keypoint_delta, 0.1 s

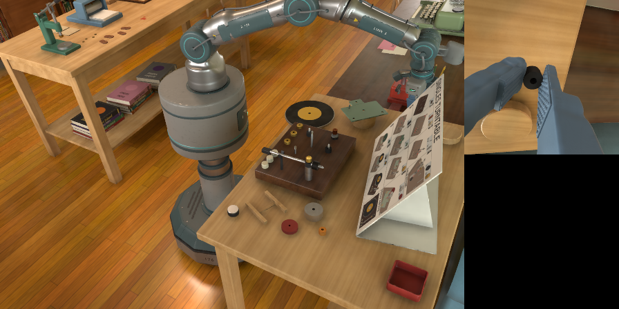R 536 815 1153, 12 98 13, 65 -17 74, 18. Base. Camera 876, -7 63 77, 99 10 0

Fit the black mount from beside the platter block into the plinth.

R464462514501499504492501497 B500500500
